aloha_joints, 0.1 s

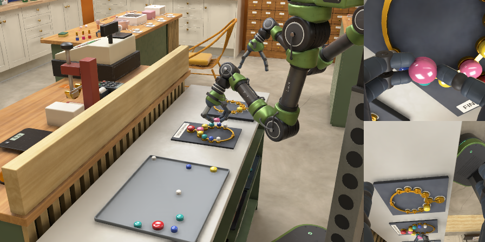R joints 9 42 77 35 -93 153, 700 -231 992, -14 22 -97, -84 -54 0, 126, tips 0 -75 146, 12 74 147, -12 74 147. L joints -3 3 117 -37 -107 -119, 471 251 876, -3 -7 -100, 30 95 -7, 22, tips 0 20 129, 12 -19 131, -12 -20 131. Torso joints 595. Base. Camera -712 1380 1608, 72 -57 -41, -62 -79 0
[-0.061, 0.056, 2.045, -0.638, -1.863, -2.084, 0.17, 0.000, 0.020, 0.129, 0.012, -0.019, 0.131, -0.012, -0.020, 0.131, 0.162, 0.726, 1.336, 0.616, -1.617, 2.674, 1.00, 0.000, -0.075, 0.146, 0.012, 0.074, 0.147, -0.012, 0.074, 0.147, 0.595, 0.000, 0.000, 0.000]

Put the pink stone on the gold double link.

[-0.180, 0.100, 1.995, -0.611, -1.836, -2.108, 0.06, 0.000, 0.016, 0.127, 0.012, -0.016, 0.130, -0.012, -0.017, 0.130, 0.162, 0.726, 1.336, 0.617, -1.617, 2.674, 1.00, 0.000, -0.075, 0.146, 0.012, 0.074, 0.147, -0.012, 0.074, 0.147, 0.595, 0.000, 0.000, 0.000]
